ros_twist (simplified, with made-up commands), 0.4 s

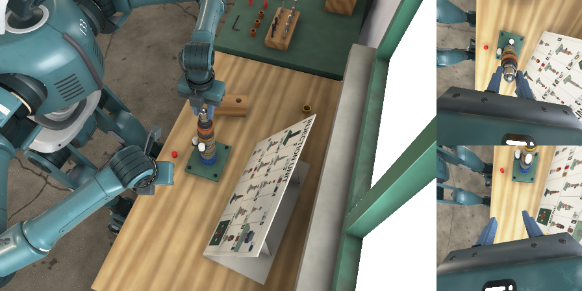R 399 -171 289, -12 32 -94, 94 34 0, 54. L 427 59 271, 0 0 -100, 100 3 0, 29. Base. Camera 682 -443 1032, -20 47 -86, 93 36 -2

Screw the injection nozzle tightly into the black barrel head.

right_twist: {linear: {x: 0.000, y: 0.000, z: 0.000}, angular: {x: 0.00, y: 0.00, z: 0.00}}
right_gripper: {position: 0.054}
left_twist: {linear: {x: 0.000, y: 0.000, z: 0.000}, angular: {x: 0.00, y: 0.00, z: 0.01}}
left_gripper: {position: 0.000}
cmd_vel: {linear: {x: 0.000, y: 0.000}, angular: {z: 0.000}}
